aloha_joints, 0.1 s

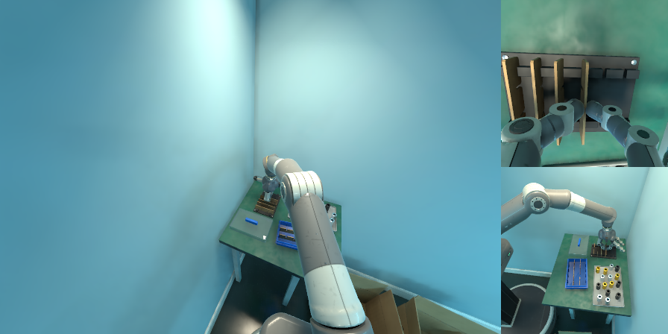R joints -26 61 -3 60 -17 64 12, 730 298 848, 8 0 -100, 99 -9 8, 0, tips 0 -13 176, 30 119 162, 0 11 179, -30 121 161. Torso joints 755. Base. Camera 22 184 1637, 75 25 -62, 32 -95 0
[-0.455, 1.065, -0.046, 1.052, -0.296, 1.121, 0.216, 0.00, 0.000, -0.013, 0.176, 0.030, 0.119, 0.162, 0.000, 0.011, 0.179, -0.030, 0.121, 0.161, 0.755, 0.000, 0.000, 0.000]

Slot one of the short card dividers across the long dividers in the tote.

[-0.457, 1.047, -0.048, 1.055, -0.301, 1.137, 0.211, 0.00, 0.000, -0.006, 0.172, 0.030, 0.120, 0.161, 0.000, -0.001, 0.173, -0.030, 0.120, 0.161, 0.755, 0.000, 0.000, 0.000]
